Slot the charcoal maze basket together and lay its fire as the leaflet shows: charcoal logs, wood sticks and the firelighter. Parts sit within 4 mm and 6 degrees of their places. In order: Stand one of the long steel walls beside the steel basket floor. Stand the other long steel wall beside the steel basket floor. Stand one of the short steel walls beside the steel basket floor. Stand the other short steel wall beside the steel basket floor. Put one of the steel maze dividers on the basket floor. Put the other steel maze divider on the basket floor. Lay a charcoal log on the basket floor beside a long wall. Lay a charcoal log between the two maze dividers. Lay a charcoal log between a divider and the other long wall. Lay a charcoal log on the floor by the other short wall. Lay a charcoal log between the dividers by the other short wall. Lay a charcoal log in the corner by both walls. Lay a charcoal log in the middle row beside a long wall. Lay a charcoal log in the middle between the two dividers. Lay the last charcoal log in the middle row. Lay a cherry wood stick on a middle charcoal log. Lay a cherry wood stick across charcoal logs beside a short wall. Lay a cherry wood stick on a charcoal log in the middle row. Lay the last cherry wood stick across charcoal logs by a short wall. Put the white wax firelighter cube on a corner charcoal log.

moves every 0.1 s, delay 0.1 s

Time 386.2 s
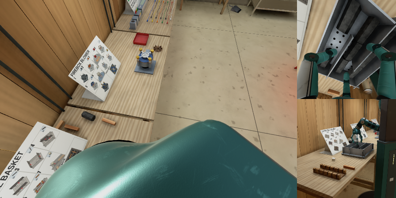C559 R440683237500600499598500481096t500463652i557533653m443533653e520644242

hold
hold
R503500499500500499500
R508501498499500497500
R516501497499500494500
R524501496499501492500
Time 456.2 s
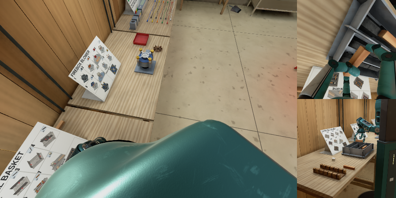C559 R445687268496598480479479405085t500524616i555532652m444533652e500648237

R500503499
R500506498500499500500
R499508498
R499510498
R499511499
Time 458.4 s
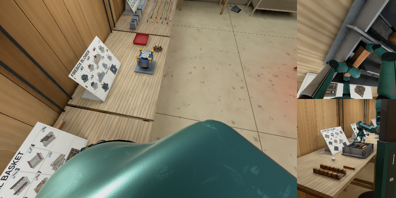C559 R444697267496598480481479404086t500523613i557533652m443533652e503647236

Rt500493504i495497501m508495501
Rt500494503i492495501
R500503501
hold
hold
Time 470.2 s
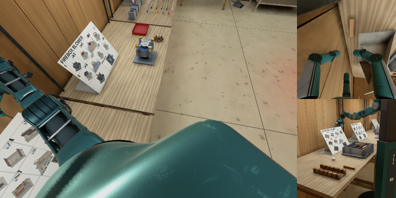C559 R351633321476592468566491425068t500471652i525515653m440535653e429589287

R500521500e500522500
R500521500e500522500
R500522500e500523500
R500523500e500523500
R501523500e500523500
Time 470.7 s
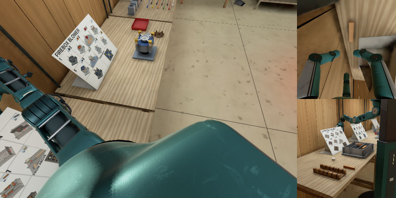C559 R351633321476592468566491425068t500471652i525515653m440535653e429588287

R500522500e500522500
R500521500e500522500
R500522500e500522500
R500522500e500522500
R500522500e500522500
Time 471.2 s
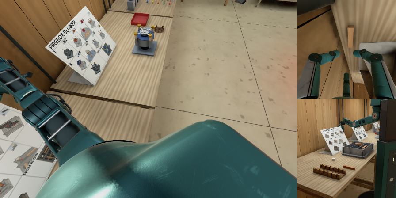C559 R351633321476592468566491425068t500471652i525515653m440535653e429588287

R500522500e500523500
R500523500e500523500
R500522500e500522500
R500518500e500521500
R500513500e500518500
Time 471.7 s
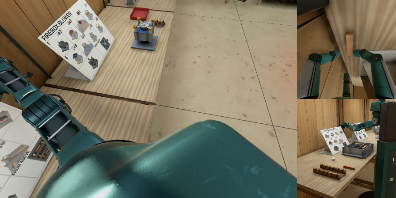C559 R351633321476592468566491425068t500471652i525515653m440535653e429588287

R500508500
R500504500
hold
hold
hold
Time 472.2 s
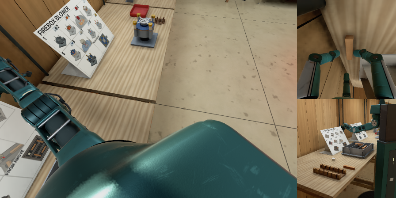C559 R351632321476592468566491425068t500471652i525515653m440535653e429587287

R501502499
R501503498
R502505496
R502506494500501500500
R502508495
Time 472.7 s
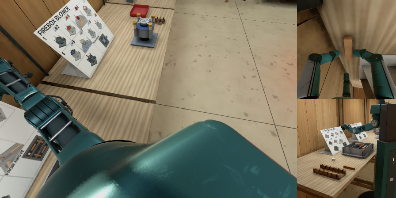C559 R352634319476592469565491425068t500471652i525515653m440535653e430591286

R501510497
R500510499
R500510499
R500508500
R501506500
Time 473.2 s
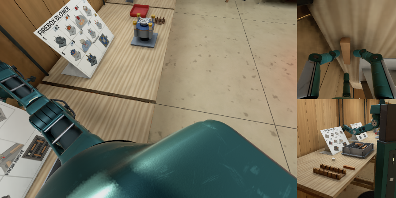C559 R352639318476592469565491424068t500471652i525515653m440535653e430593285

hold
hold
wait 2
Rt500509500i492495499
hold
hold
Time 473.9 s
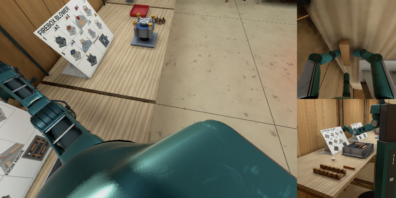C559 R352639318476592469565491424063t500475653i522513653m440535653e431594285

Ri497498500
Rt500502500i497498500
Rt500503500i496497500
Rt500504499i494497499
Rt500505499i494496499
Rt500506498i493496498
Rt500506497i493496496
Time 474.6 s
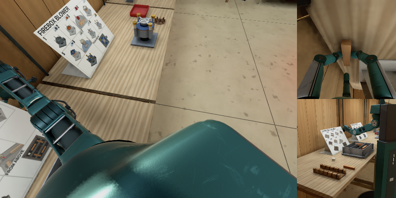C559 R352639318476592469565491424056t500480653i517510654m440535653e431594285

hold
hold
hold
hold
R500499500
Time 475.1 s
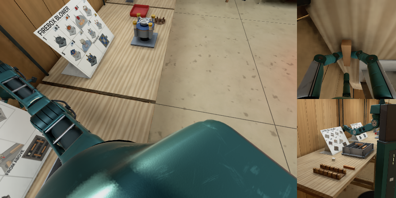C559 R352639318476592469565491424056t500481652i518510653m440535653e431594285

R500497500
R500495500
R500493501
R501491502
R502490502
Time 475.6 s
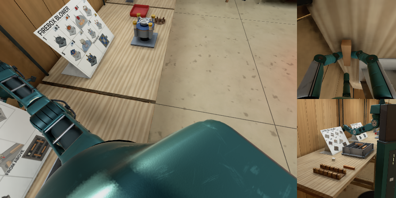C559 R352637319476592469565491424056t500481652i518510653m440535653e431593286

R503491502
R502493502
hold
hold
hold
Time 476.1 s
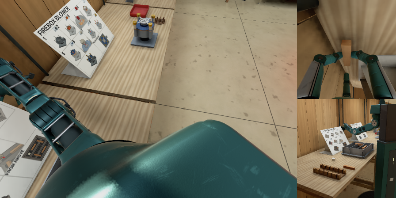C559 R353634319476592469565491424056t500481652i518510653m440535653e431592286

R500498500
R500494500e500497500
R500487500e500490500
R500481500e500483500
R500475500e500479501
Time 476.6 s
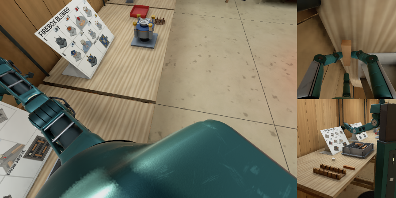C559 R353632319476592469565491424056t500481652i518510653m440535653e431592286

R501477500e500480500
R500479500e501480500
R500481500e501480500
R500480500e500480500
R500480500e501481500
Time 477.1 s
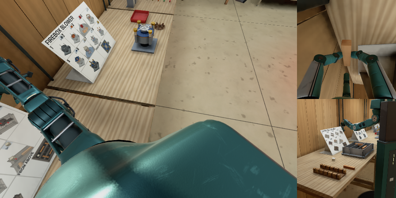C559 R353631319476592469565491424056t500481652i518510653m440535653e430591286

R500481500e501482500
R500482500e501482500
R500482500e501482500
R500482500e501482500
R500481500e501482500
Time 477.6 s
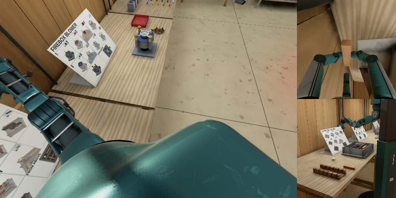C559 R353631319476592469565491424056t500481652i518510653m440535653e430591286

R500482500e501482500
R500483500e501482500
R500483500e501482500
R500482500e501482500
R500481500e501482500
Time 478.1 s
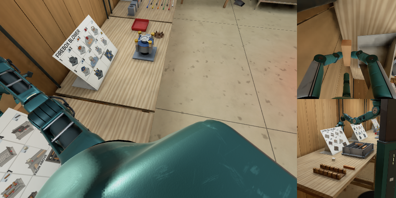C559 R353631319476592469565491424056t500481652i518510653m440535653e430591286

R500485500e501483500
R500491500e501487499
hold
hold
hold
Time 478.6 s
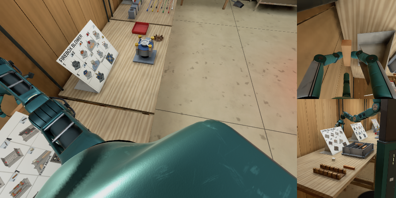C559 R353633319476592469565491424056t500481652i518510653m440535653e431592286

hold
hold
R503500501500501500500
R506503504500502500500
R510507508500504500500
R514510512500506500500
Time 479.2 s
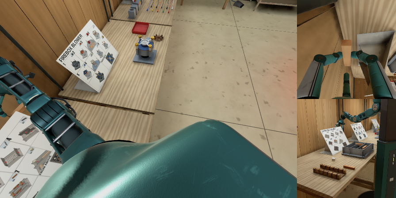C559 R354634321475592469563491423056t500481652i518510653m440535653e432595287

R519514516500509500500
R524518518500511500500
R526519520500512500500
R527520521500512500500
R527520518500513500500
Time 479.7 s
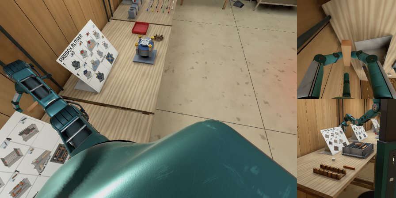C559 R365642330470592474549492413056t500481652i518510653m440535653e441606288

R527520513500514500500
R526519505500514500500
R525519498500515500500
R525518494500516500500
R525518493500516500500
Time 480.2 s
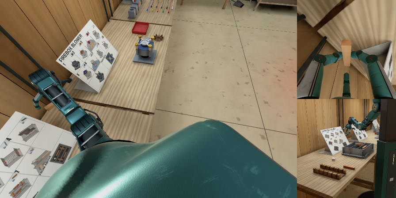C559 R379652333464592483524492403056t500481652i518510653m440535653e451621282

R525518492500515500500
R525519492499515499500
R525518492499516499500
R524518493500515499500
R523518493500514500500
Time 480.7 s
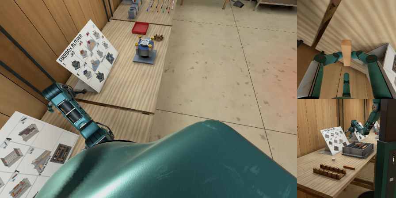C559 R392662330460592494496491400056t500481652i518510653m440535653e460632273

R521519493500513500500
R516519495500509500500
R511519497500505499500
R507518499
R504518498
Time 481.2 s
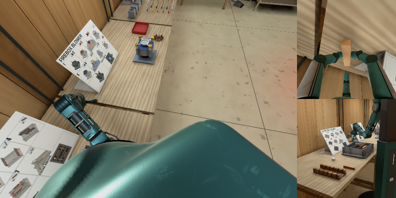C559 R401672327460592501479492403056t500481652i518510653m440535653e466638267

R502514499
R501510499
R501506500
R501504500
R500502501
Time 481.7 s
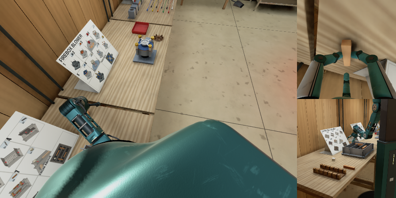C559 R402678327460592501479491403056t500481652i518510653m440535653e468639265

R500501501
R500501500
hold
hold
Rt500488500i506503500
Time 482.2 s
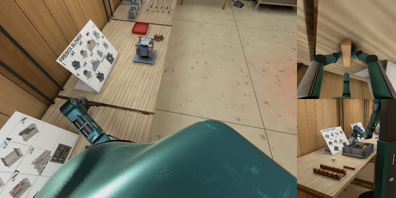C559 R402678327460592501479492403056t500481652i517510653m440535653e468639265

Rt500491498i507504500
Rt500493497i507504499
Rt500493500i505503500
Rt500496501i501501500
Rt500498502
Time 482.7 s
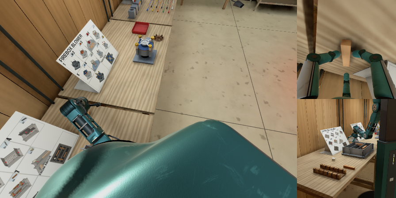C559 R402678327460592501479492403069t500469651i524514652m440535653e468639265

hold
Rt500501501
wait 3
R500498500
R500495500
R500491500
R500488500
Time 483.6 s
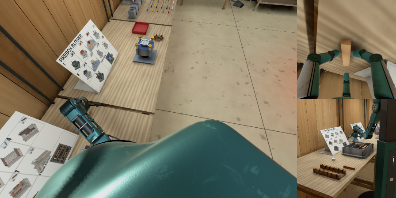C559 R402677327460592501479492403069t500469652i524514652m440535653e467639266

R499488501502498498500
R498490503504495496500
R498494504505492494500
R497497506507490492500
R496498507508490491500
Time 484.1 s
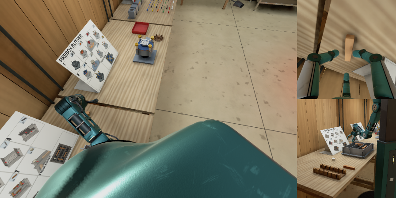C559 R401672328466594503487498401069t500469652i524514652m440535653e465637267

R496498507508489491500
R497498506508489491500
R496497506509489491500
R496498506508489491500
R497498506508489491500
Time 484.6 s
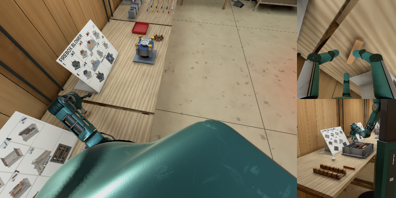C559 R400671332481597512508514401069t500469652i524514652m440535653e461635267

R497498506508490491500
R497498506508490492500
R498498505506492494500
R499499503504495496500
R499500501502497498500
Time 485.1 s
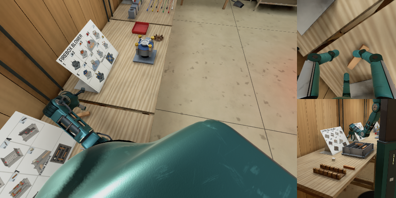C559 R399670335492597522527523407069t500469652i524514652m440535653e459634267

hold
hold
hold
Rt500492500i509505500m497502499
Ri514508503
Rt500494500i514508503m497502500
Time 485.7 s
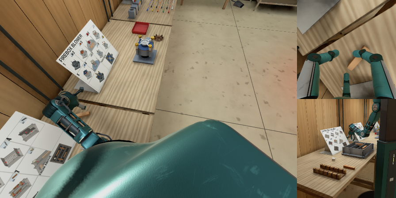C559 R399670336493597523529524407075t500465653i528516652m439535653e459634267

Ri515508502
Ri515509500
Ri515509500
Ri515509499
Ri514508498
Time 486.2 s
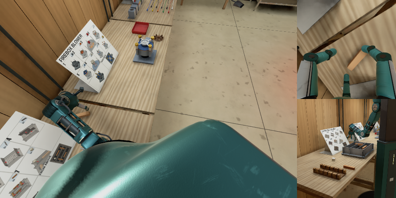C559 R399670336493597523529524407097t500461652i551529655m436537653e459634267

Ri510506497
hold
hold
R500501499
R500502499500501500500
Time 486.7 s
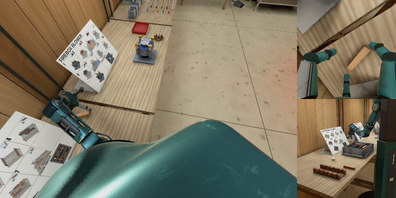C559 R399670336493597523529524407107t500461652i563536652m436537653e459634267

R499505497
R499507497500502500500
R500509497
R500510498
R500511499
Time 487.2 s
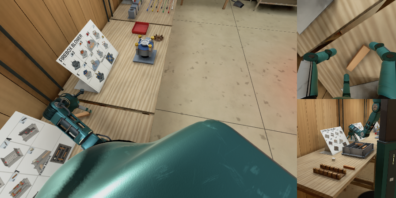C559 R398674334493597523527524407107t500461652i563537652m436537653e459635266

R500510500
R500508500
R500505500
hold
hold
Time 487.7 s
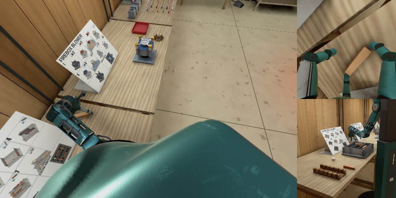C559 R398678334493597523527524407107t500461652i563537652m436537653e460635266

hold
Ri493496500m506496500
hold
Ri493496500m506496500
Rm504498500
Ri497498501m504498500
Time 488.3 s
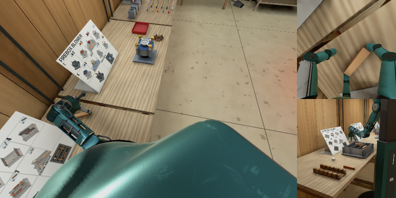C559 R398678334493597523527524407097t500461653i557533652m442533653e460635266

Ri495497501m506496500
Ri494496501m507496500
Ri492495501m508495500
Ri491495501m509495500
Ri489494500m509495500
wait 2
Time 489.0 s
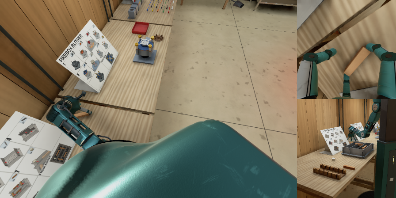C559 R398678334493597523527524407095t500461653i556532652m444532652e460635266

R500499500
R500498500
R500497500
R500495500
R501493500
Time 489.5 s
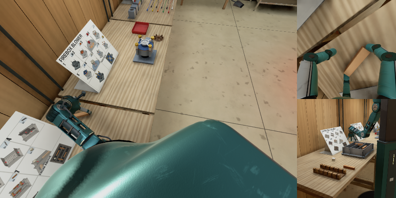C559 R398677334493597523527524407095t500461653i555532652m444533652e459635266

R501492500
R502494500
R502495500
hold
hold
